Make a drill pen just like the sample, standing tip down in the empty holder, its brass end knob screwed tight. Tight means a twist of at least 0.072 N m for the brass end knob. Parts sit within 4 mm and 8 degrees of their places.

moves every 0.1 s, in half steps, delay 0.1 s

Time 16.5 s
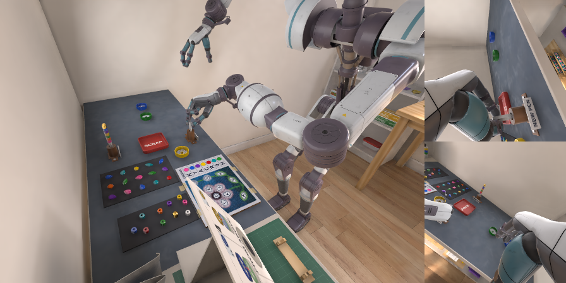C536 R486573524500600500417500445119t521487652i530630654m506630655e569432579 L482617446453555431584504446000t522456653i524428654m509444578e586587370

L500508500
L500510500
L500510500
L500510500
L500510500e500500498
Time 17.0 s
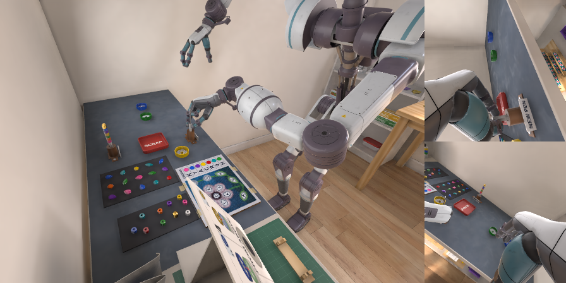C536 R486573524500600500417500445119t521487652i530630654m506630655e569432579 L482619446454555431584504446000t522456652i524428654m509444578e586588371

L500512500e500500498
L500510500
L500508500
L500506500
hold
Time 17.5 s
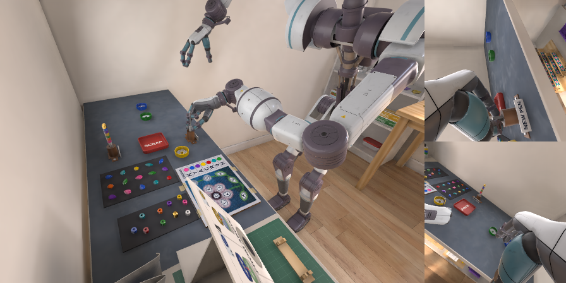C536 R486573524500600500417500445119t521487652i530630654m506630655e570432579 L482622446453555431584504446000t522456652i524428654m509444578e587588371

L500500500
hold
Lt501495499i501505499
Lt500498500i500502500
Lt500501500i500499500
hold
